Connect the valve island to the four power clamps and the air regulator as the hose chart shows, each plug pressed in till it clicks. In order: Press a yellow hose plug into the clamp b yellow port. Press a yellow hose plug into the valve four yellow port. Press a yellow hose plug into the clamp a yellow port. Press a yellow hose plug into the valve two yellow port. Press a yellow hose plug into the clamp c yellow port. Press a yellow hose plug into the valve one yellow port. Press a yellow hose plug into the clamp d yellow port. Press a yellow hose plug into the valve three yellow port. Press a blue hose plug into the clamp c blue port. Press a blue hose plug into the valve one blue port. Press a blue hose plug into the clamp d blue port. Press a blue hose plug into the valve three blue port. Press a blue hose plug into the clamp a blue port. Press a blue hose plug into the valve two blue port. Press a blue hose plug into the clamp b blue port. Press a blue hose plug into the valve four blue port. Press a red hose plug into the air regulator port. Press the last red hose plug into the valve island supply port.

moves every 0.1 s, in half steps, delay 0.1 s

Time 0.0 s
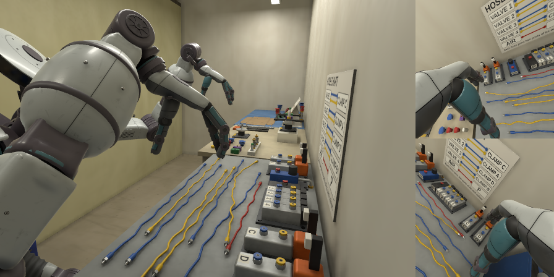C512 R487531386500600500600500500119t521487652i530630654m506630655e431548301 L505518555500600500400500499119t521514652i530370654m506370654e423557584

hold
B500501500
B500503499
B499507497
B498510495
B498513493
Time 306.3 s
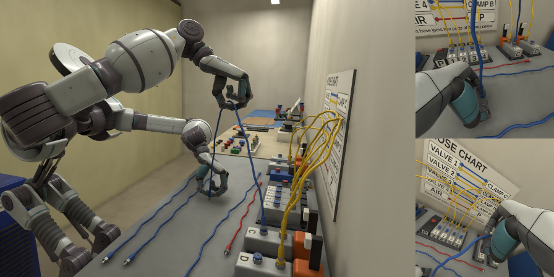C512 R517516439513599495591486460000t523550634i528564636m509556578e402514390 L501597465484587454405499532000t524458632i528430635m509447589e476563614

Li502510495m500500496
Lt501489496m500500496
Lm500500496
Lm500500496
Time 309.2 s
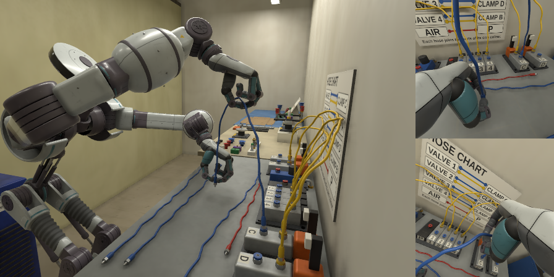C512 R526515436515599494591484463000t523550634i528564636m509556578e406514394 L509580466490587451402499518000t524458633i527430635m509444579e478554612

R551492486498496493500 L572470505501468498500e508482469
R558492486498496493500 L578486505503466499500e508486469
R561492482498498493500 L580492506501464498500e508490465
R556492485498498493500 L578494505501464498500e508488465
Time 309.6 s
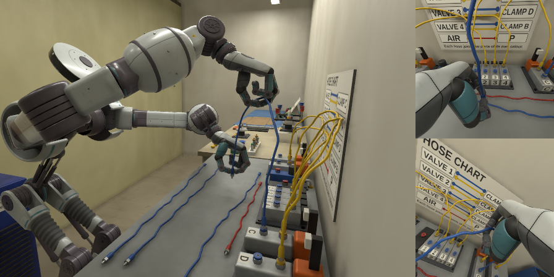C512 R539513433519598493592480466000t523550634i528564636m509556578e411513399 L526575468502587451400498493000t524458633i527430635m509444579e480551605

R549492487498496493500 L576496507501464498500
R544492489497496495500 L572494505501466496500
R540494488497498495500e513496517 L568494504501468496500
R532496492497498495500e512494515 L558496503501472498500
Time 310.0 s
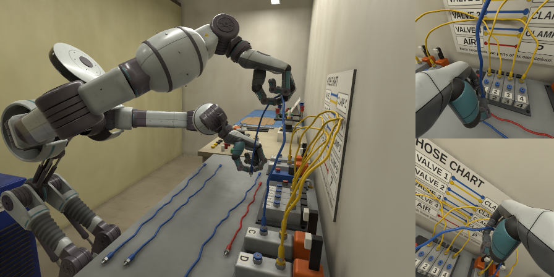C512 R549511430522597492592477468000t523550634i528564636m509556578e416513404 L542574469515587453405499468000t524458633i527430635m509444579e481549597

R526496492499498496500e511498512 L547496503501478498500
R521498494499498496500e509500510 L535500501501484498500
R516496497 L527498501501488498500
R507498498
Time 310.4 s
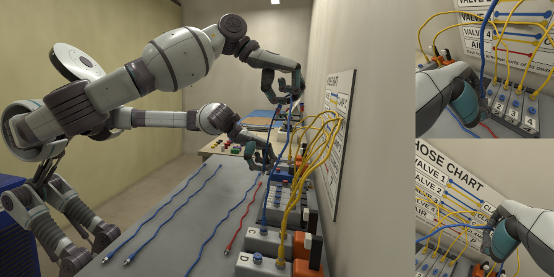C512 R554511429524597492592475470000t523550634i528564636m509556578e418512406 L551573470521587455410499456000t524458633i527430635m509444579e482548591

hold
hold
hold
L502500501
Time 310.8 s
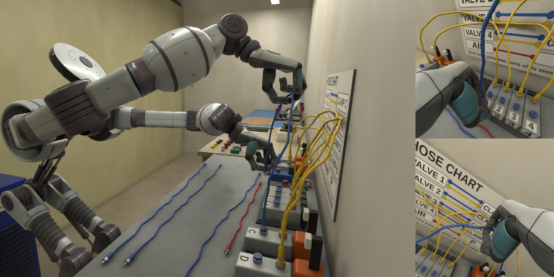C512 R554510429524597492592474470000t523550634i528564636m509556578e418512406 L551573470522587455410500455000t524458633i527430635m509444579e482548591

hold
L500500500
hold
hold
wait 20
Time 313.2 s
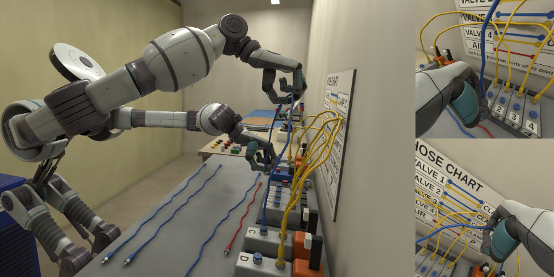C512 R554510429524597492592474469000t523550634i528564636m509556578e418512406 L551573470522587455410500455000t524458633i527430635m509444579e482548591

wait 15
Lt503490496
hold
hold
hold
hold
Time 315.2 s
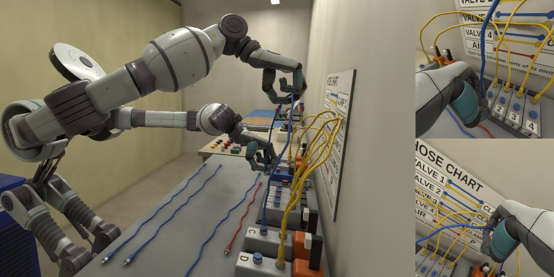C512 R554510429524597492592474469000t523550634i528564636m509556578e418512406 L551573470522587455410500455000t525458633i527430635m509444579e482548591

hold
hold
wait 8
R510504495 L516502497
R522510492 L532506494501498498500e501494484
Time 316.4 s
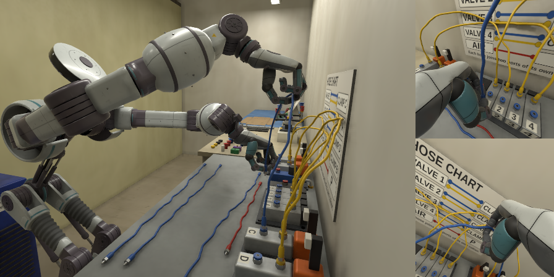C512 R554510429524597492592474469000t523550634i528564636m509556578e418512407 L552573470522587455410500456000t525458633i527430635m509444579e482548590

R531516489 L544512489503498499500
R535518489 L546512488
R531516489 L541514491501500498500
R524512491 L534514494
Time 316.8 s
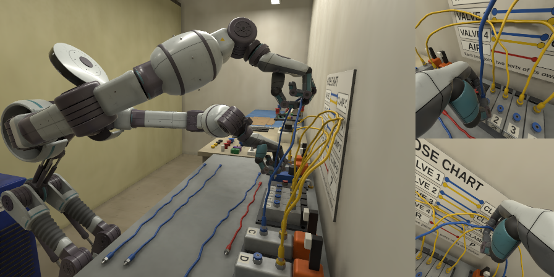C512 R561514426524597492592475469000t523550634i528564636m509556578e422514411 L562576468522587457411501455000t525458633i527430635m509444579e482548585

R517508493 L518516496
R513506494 L507516498
R509504497 L502516501
R507502498 L500512500e499498502
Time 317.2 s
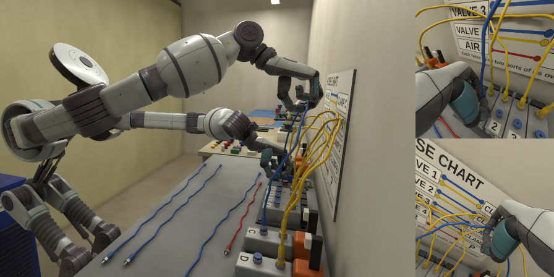C512 R564516425524597492592475470000t523550634i528564636m509556578e424514413 L565580467523587457411501455000t525458633i527430635m509444579e482550583

R507502498 L500508500
R505502497 L500506500
R504502499 L499508502
R504502499 L500506500
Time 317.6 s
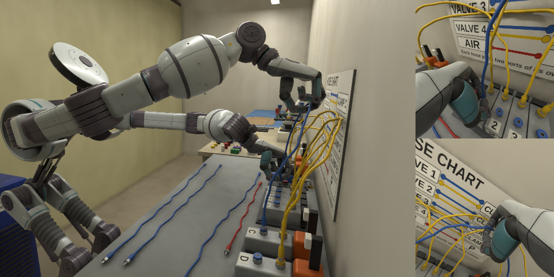C512 R566516424524597492592474469000t523550634i528564636m509556578e425514414 L564581467523587457411501455000t525458633i527430635m509444579e482550584

hold
R501500498
hold
hold
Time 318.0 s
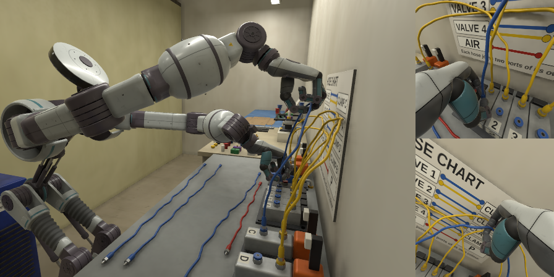C512 R566516424524597492592474470000t523550634i528564636m509556578e425514415 L564581467523587457411501455000t525458633i527430635m509444579e482550584

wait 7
Lt501490496
hold
hold
hold
hold
